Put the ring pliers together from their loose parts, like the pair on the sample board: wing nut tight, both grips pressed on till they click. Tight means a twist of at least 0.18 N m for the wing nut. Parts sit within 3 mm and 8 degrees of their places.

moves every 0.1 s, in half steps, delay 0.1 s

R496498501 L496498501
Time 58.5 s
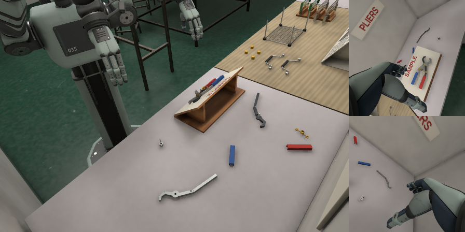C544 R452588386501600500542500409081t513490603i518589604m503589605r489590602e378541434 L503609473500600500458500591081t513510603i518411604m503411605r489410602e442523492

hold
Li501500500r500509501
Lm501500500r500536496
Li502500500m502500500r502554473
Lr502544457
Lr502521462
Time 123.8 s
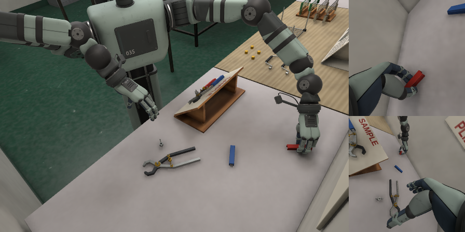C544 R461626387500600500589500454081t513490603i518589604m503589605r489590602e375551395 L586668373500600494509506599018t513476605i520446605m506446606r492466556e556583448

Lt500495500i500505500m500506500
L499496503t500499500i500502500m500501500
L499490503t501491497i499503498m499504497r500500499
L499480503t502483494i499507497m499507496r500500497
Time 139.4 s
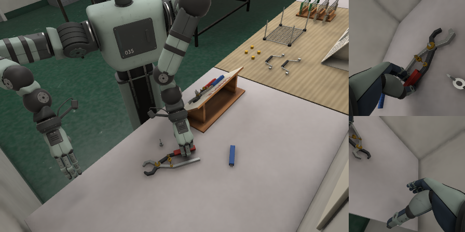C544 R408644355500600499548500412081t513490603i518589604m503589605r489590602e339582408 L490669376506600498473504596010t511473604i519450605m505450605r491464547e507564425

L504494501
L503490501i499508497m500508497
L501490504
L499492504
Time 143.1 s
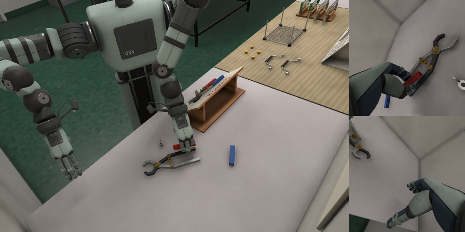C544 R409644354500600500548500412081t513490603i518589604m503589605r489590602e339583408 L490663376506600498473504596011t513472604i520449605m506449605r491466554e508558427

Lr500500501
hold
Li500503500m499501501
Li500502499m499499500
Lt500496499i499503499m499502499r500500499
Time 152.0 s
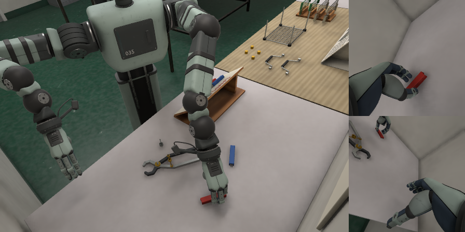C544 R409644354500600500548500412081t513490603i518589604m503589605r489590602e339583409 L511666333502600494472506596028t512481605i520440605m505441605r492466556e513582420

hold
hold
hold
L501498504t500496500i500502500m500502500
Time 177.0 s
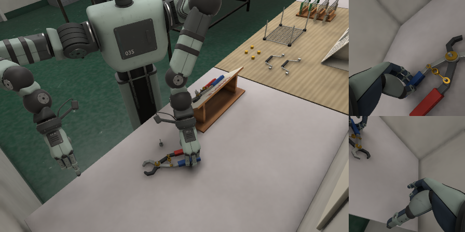C544 R409644354500600500548500412062t513490603i514589604m505539572r491535571e339583409 L494666364499600497476503597010t512472604i521450605m503450605r492463547e514564426

hold
Rr500500495
hold
L499500504i495517493
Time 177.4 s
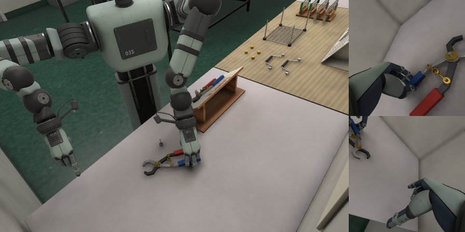C544 R409644354500600500548500412061t513489603i513589604m505537563r492533557e339583409 L494666364499600497475503597010t512473604i522450605m503450605r492463547e514564426

L499502503
L501502502
Lt502485495i500509497m501508497
Lt501500500i502501500m500501500
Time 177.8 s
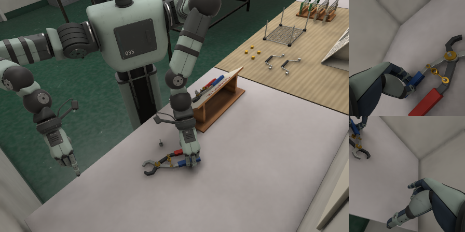C544 R409644354500600500548500412061t513489603i513589604m505537563r492534556e339583409 L493667364499600497476503597010t512472604i518450605m503450605r492463547e514565426

L501500504t500501500i502500500m500499500
Li501499500
Lt500499499i501499499m500499499
Lt500500499i500499499m500499499
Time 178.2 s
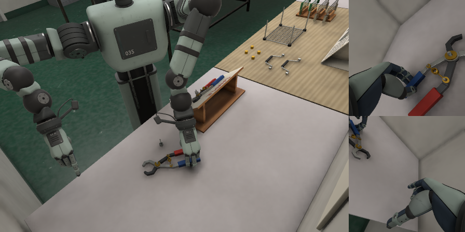C544 R409644354500600500548500412061t513489603i513589604m505537563r492534556e339583409 L493667365499600497476503597015t512475605i520448605m503448605r492463547e514565426

Lt500504500i500495500m499495500
Lt500508500i500490500m500492500r500501504
Li500493500m501493500
Lt501504500m502496500r500501504
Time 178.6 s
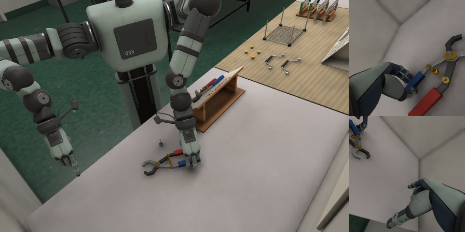C544 R409644354500600500548500412061t513489603i513589604m505537563r492534556e339583408 L493667365499600497476503597026t512480604i520441605m503442605r492464549e514565426

Lt501500500r500501504
Lr500501504
R509500508500496500500t500502501i500498501 L501492502t500499500r500501503
R521502514500488500500t500508502i500492502m500500498r500500498 L501480502r500501502
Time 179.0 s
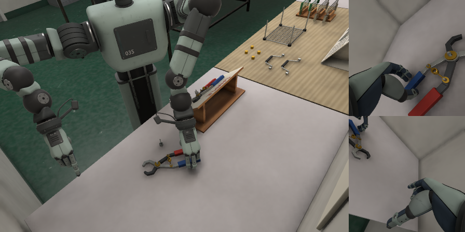C544 R409644354500600500548500413061t513489603i513589604m505537563r492534556e339583408 L493667365499600497476503597029t513482604i520440605m505440605r492465554e514565426

R541508525500474500500t500503501i500498501m500499500r500500499 L511464507
R564512537500460500500t500504501i500497501 L529450512
R581516546500452500500t500503501i500495501m500499500 L555444523499498498500
R586518548500450500500t500499500i500498500m500501500r500500501 L586444534501496497500
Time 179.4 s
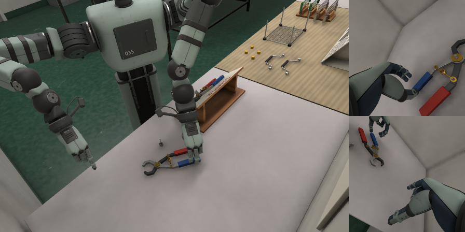C544 R419646360500600500567500426053t513495605i513584605m505536563r492534555e342580406 L497658366499600497476503597029t513481604i520440605m505440605r492466555e516559429

R586518547500450500500t500502499i500497497 L594450538501496497500
R586516547499448498500t500504496i500498496 L579460532500496500500e557474549
R584516547501448497500t500509491i500494492 L548474521
R581518546501450497500t500510488i500493490m500499500 L520488511
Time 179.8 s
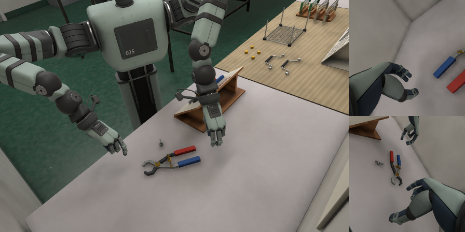C544 R438650369500600499590500456046t513499603i513578603m505537562r492534556e352573397 L515649373500600497473503596029t513481604i520440605m505440605r492466555e528550440

R581520546500450500500t500510489i500491490e577494453
R584518547500448500500t500506494e580500454
R586516548501448497500t500505497i500496497e590500459 L501500502
R586516547501450497500t500506499i500497499e594502464
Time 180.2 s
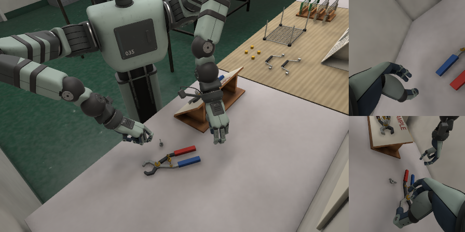C544 R456654379500600500600500493029t513510592i513568592m505536562r492534556e369571387 L516648373500600497473503596029t513481604i520440605m505440605r492466555e530550442

R574522542500456500500t500506499i500495500e587510471
R556530533500466500500i500495500
R534532521499478498500i501495500
R514530510i501495500
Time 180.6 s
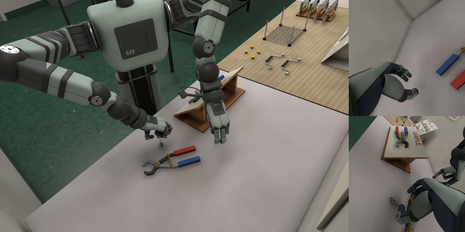C544 R470660386500600500597500523021t513516591i513563592m505536562r492534556e387573380 L516649373500600497473503596029t513481604i520440605m505440605r492466555e530550442

R499522504
Rt501502500i500498500
R498500501t501503500
Rt500502499i500497499r500500499
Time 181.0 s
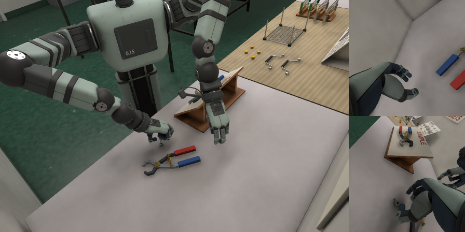C544 R471664387501600500597500524017t514518590i514559592m505536562r492534556e390576379 L516648373500600497473503596029t513481604i520440605m505440605r492466555e530550442

Rt500499500i500499500r500501500
Rt500501500i500499500r500501500
Ri500501500r500500501
R498498501t500501500i500501500 L499500503
hold
Rr500500499
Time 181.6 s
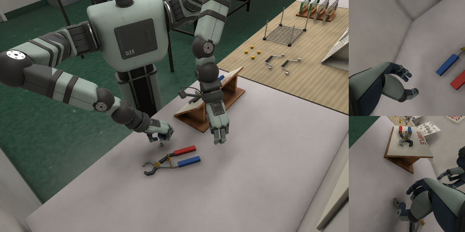C544 R471664387501600500597500524014t514520590i514558591m505536562r492534556e390576379 L516649373500600497473503596029t513481604i520440605m505440605r492466555e530550442

R499500503
hold
R499502503
R497510499500498500500
R495520497501496502500
R496528499
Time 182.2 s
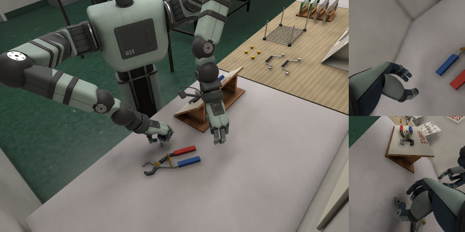C544 R470666386500600500597500525015t514520590i514558591m505536562r492534555e390576379 L516649373500600497473503596029t513481604i520440605m505440605r492466555e530550442

R498530501500498500500
R498524501
R499516503
hold
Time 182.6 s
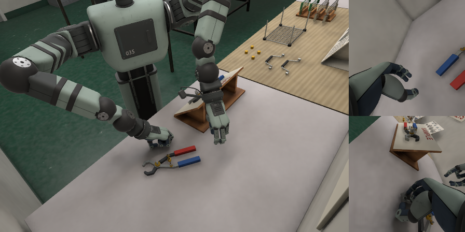C544 R470671386500600500596500527015t514520590i514558591m505536562r492534555e391580378 L516649373500600497473503596029t513481604i520440605m505440605r492466555e530550442

hold
Rt500501500i500499500
Rt501505500i501495500
hold
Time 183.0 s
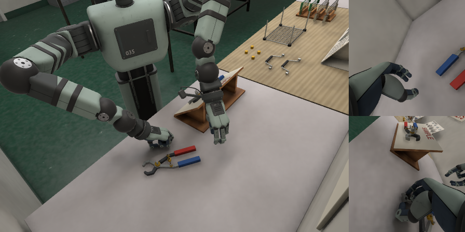C544 R470672386500600500596500526014t514520590i514558591m505536562r492534555e391580378 L516649373500600497473503596029t513481604i520440605m505440605r492466555e530550442

Ri500495500
Rt500502500i500495500
Ri500495500
Rt500502500i501495500
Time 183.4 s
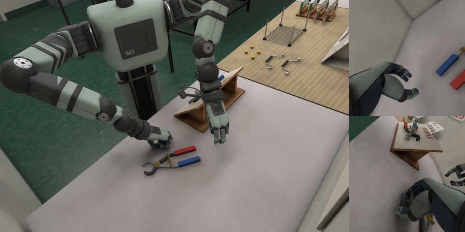C544 R470672386500600500596500526006t515525590i515551591m506536562r492534555e391580378 L516649373500600497473503596029t513481604i520440605m505440605r492466555e530550442

Rt500503500i500497500
Rt500500499i500499499
Rt500502498i500497498m500501499r500500498
R498498501t500503498i501496497m500500497
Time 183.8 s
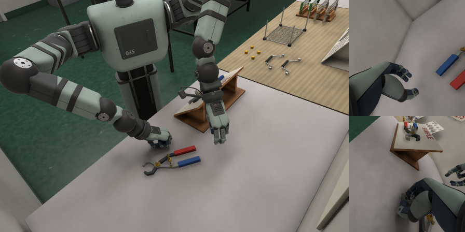C544 R470672386500600500596500526005t514525590i515550592m506536562r492534555e391580378 L516649373500600497473503596029t513481604i520440605m505440605r492466555e530550442

R498488501t501505498i501495498r500500497
R501470502m500500497
R501448502m500500497r500500498
R501434502r500500498
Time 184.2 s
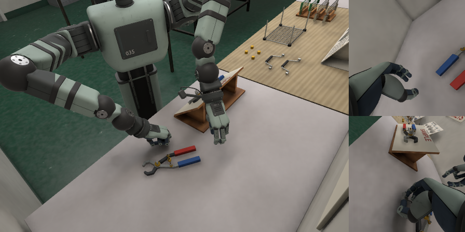C544 R470668386500600500596500527003t515526590i515548591m506536558r492534552e391579378 L516649373500600497473503596029t513481604i520440605m505440605r492466555e530550442

R501442502i501495498m500500497r500500498
R501460502
R500482500m500500498r500500498
R501494502
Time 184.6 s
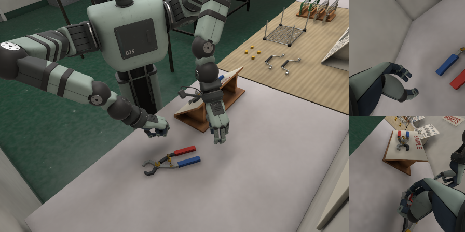C544 R470657386500600500596500526003t515526590i516548592m506536555r492534550e388571381 L516649373500600497473503596029t513481604i520440605m505440605r492466555e530550442

Rm500501498r500501498
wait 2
Lt500503501i499496502m501498501r500500501
Rr500501499 Lt500512502i499488503m500491502r500502511
Lt500522501i498478501m499481502r499491533
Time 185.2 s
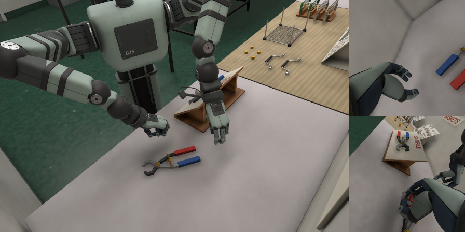C544 R470657386500600500596500526004t515526590i516548592m506537553r492535548e388571381 L516649373500600497473503596033t513483605i520437606m505439605r492467556e530550442

Lt500524498i498478498m498479501r497460545
Lt500518497i498484497m499481499r498445534
Lm499487498r499459514
Lr500481500
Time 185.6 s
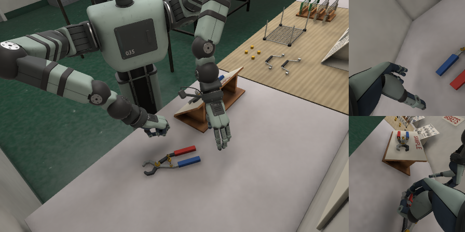C544 R470657386500600500596500527004t515526590i516548592m506537553r492536547e388571381 L516649373500600497473503596081t513508604i518413605m504415607r489425604e530550442

Lr500490498
R498498501500502500500
R498498494500510500500e493508498
R498496486500520500500e489508499
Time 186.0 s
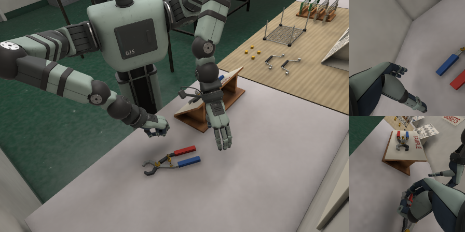C544 R470657386500600500597500525004t515526590i516548592m506537553r492536547e388571381 L516649373500600497473503596081t513511603i517413605m503410605r489411602e530550442

R496494474500538500500e488504502
R495494464498552501500e486500502
R494494460498560501500
R495496458497562499500
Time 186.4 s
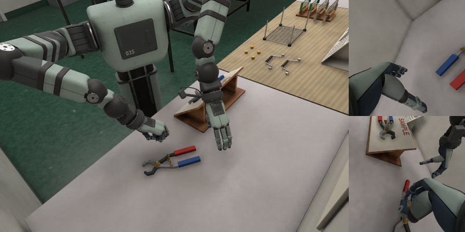C544 R469656379500600500600500495004t515526590i516548592m506537553r492536547e385572381 L516649373500600497473503596081t513511603i517413605m503410605r489410602e530550442

R495498456497562499500
R495502456500560500500
R495506458500560500500
R496510459498558501500
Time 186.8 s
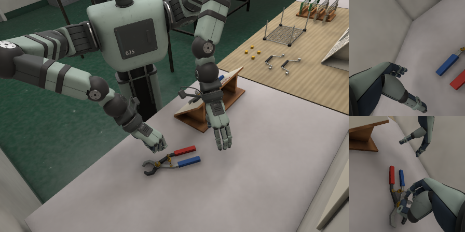C544 R468657369500600500587500451004t515526590i516548592m506537553r492536547e386570381 L516649373500600497473503596081t513511603i517413605m503410605r489410602e530550442

R497518470498546501500
R498528482498530501500e529520491
R498530492500514500500
R498522501500504500500
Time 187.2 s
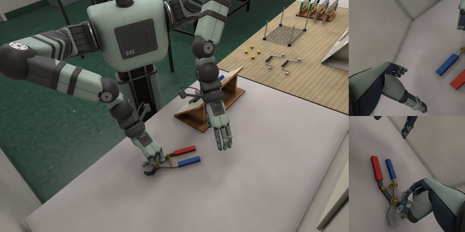C544 R467662363500600500569500428004t515526590i516548592m506537553r492536547e393571380 L516649373500600497473503596081t513511603i517413605m503410605r489410602e530550442

R499512503
hold
hold
hold
R501500504496500499500
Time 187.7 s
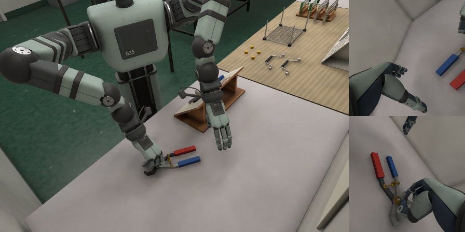C544 R467664363500600500568500427004t515526590i516548592m506537553r492536547e394574379 L516649373500600497473503596081t513511603i517413605m503410605r489410602e530550442

R501502504492500500500
R502508506492500500500
R501512504494500500500
R501512504496500499500
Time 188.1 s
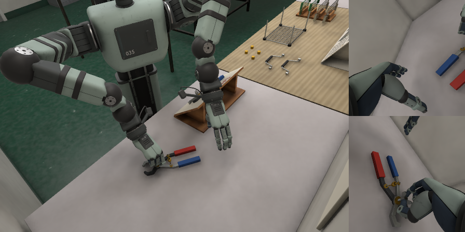C544 R467665363500600495568497427004t515526590i516548592m506537553r492536547e396574379 L516649373500600497473503596081t513511603i517413605m503410605r489410602e530550442

R501508502
R499504503
hold
Rt500504500i501494497
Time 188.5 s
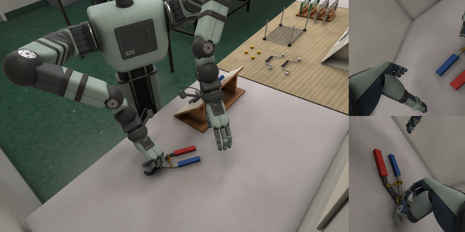C544 R467667363500600494568495427004t515526590i516548592m506537553r492536547e397576379 L516649373500600497473503596081t513511603i517413605m503410605r489410602e530550442

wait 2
Rt500503499i500497498
Rt500501499i500499499
Rt500500499i500501500
Rt500499500
Rt500499500i500501500
Rt500498500i500501500
Rt500495501i500504500
Rt499493500i499509499m500499503r500499503
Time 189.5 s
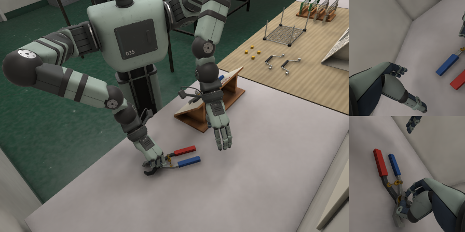C544 R467667363500600494568495427006t515525590i516550592m506537553r492536547e396576379 L516649373500600497473503596081t513511603i517413605m503410605r489410602e530550442

Rt499496500m500500505r500498505
Rt499499500i499505500m500500505r500498506
R501496502t499502500m500500505r500499505 L498500501t500499500i500499500r500501500
R501486502m500500505r500500504 L492502500t500495502i500502501m500502500
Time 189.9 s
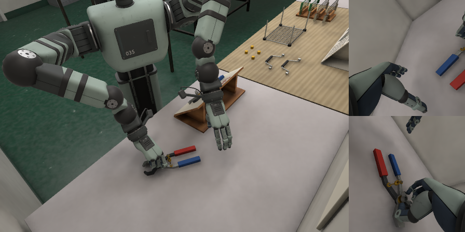C544 R467667363500600494568495427016t514519591i515558591m506537557r492534551e396576379 L516649373500600497473503596081t513511603i517413605m503410605r489410602e530550442

R501474502500498500500t500501500 L486504502t500498501r500502500
R499462503500492500500 L477508501t500496501i500504501m500505500r500505500
R499460503500482500500 L469512501t500495501i500503500m500505500
R496472501500462500500 L465514501t500496500i500501499m500505500r500505500
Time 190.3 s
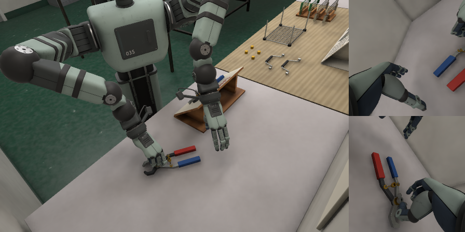C544 R468663363500600494570495429015t514520591i514559592m506537562r492534555e395572380 L513650373500600497473503596081t513508604i517416606m503413605r489413602e528550440

R496486501503446501500 L465514501499502498500t500495500i500501499m500506500r500505500
R497492499503440501500e453516502 L466514498t500493500i500503498r500505500
R498496501502438499500 L468514499t500493499i500503498m500506500r500506500
R499498503502436499500 L468514499t500493499i501492498m500508500r500505500
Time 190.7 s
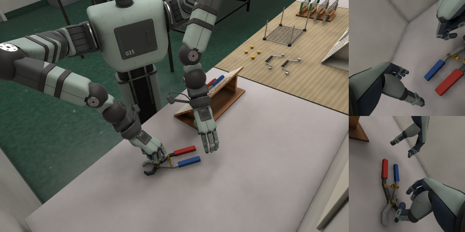C544 R467658363501600495590496457015t514520591i514559592m506537562r492534555e385572381 L506653372501600497473503596067t513500606i517422607m503420605r490420602e523552436

R499496503502434499500 L467514502t500492500i501488499r500506500
R499494503503434501500 L467514502500502500500t500496500m500507500r500508500
R499496503501436502500 L471516501t500496500m500505500r500510500
R499496503500436500500 L479520500t500497500m500505500r500505500
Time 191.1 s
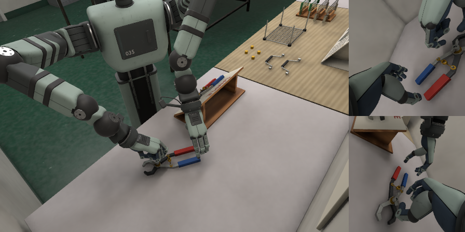C544 R467658363503600497600497504015t514520591i514559592m506537562r492534555e384573381 L499657372501600497474503596059t513492605i518413605m503428605r490427602e517554432

R499496503501436502500 L486522502t500497500m500505500r500505500
R499496503501436502500 L494512502t500497500m500505500
R501496502503436501500 Lt500497500
R499496504503436501500 Lt500497500
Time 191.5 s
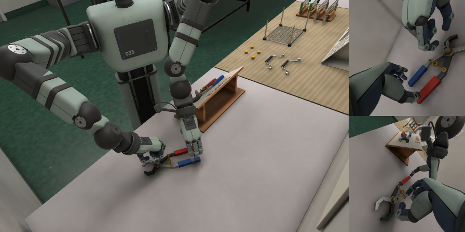C544 R466657363504600499587498550015t514520591i514559592m506537562r492534555e393572380 L495661372501600497474503597052t513489605i518414605m503434605r490434602e515557430

R499498504501436502500 Lt500497500i500502501m500501500r500495500
R499498503501438502500 Lt500501500i500499500r500498500
R499498503501438502500 Lt500499500i500502500r500501500
R499498503498436501500 Li500505500
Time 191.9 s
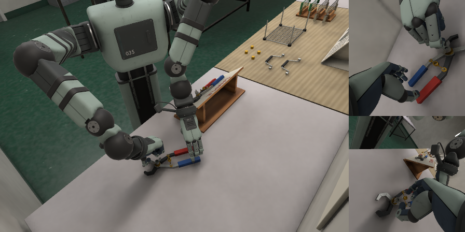C544 R466657363503600501554498584015t514520591i514559592m506537562r492534555e407571380 L495661372501600497474503597048t513486605i518415606m503436605r490432602e515557430

R499498503498436501500 Li500508500
R499498503499436503500 Li500506499
R499498503499436503500 Li500503498
R499498503500438500500 Li500504499
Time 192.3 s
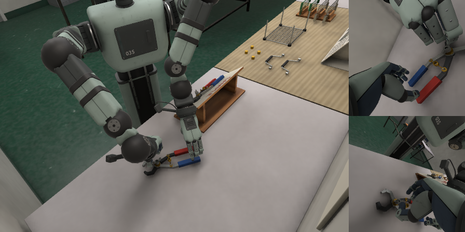C544 R465657363501600501509499600015t514520591i514559592m506537562r492534555e423572384 L495660372501600497474503597043t513486605i518424607m503436605r490435602e515557430

R497502503500442500500 L499500503i500507500
R497510503498458501500 Li500509500
R499514503498474501500 Lt500493499i500502500m500502500
R499510503500488500500 Lt500500499i500500499m500499500
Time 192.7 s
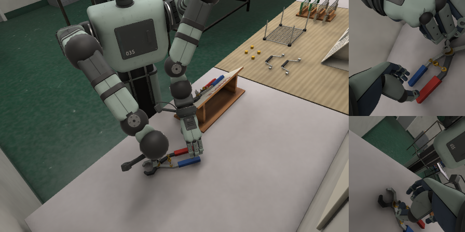C544 R465657363501600501468499595015t514520591i514559592m506537562r492534555e434574388 L495661372501600497474503597039t513486605i518431606m503436605r490435602e514557430

Lt500501500i500502500m500499500
Li500505500
hold
hold
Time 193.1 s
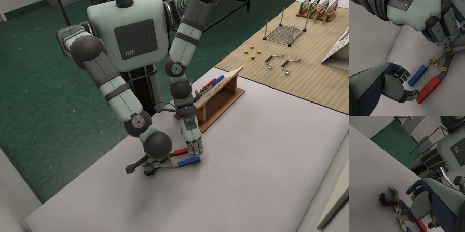C544 R465659363500600501463499593015t514520591i514559592m506537562r492534555e436575389 L495661372501600497474503597038t513485604i518434605m503436605r490435602e515557430

Rt500497504i499504506m499500506r500499502
Rt500488511i500515512m499504521r500498514
Rt502476513i501525512m498525538r498514538
Rt501474508i503522506m498544535r497542544
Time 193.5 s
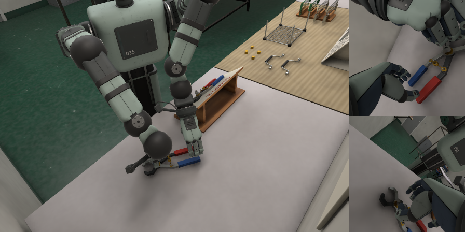C544 R465659363500600501463499593021t514517596i513565599m506537570r492532559e436575389 L495661372501600497474503597037t513485605i518436605m503436605r490435602e515557430

Rt499482502i504515500m498546521r497555530
Rt498492499m501527505r500538510
Rt498496499m501515500r501518500
Rr501509499
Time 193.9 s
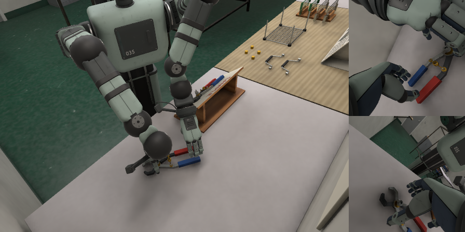C544 R465659363500600501463499593081t514492604i517588604m502583606r489581604e436575389 L495661372501600497474503597037t513485605i518436605m503436605r490435602e515557430

hold
Rm500501500r500504499
hold
Rt500501501i500498501m500499500r500499500
Rt500503501i500496501r500498500 L498508501503498501500
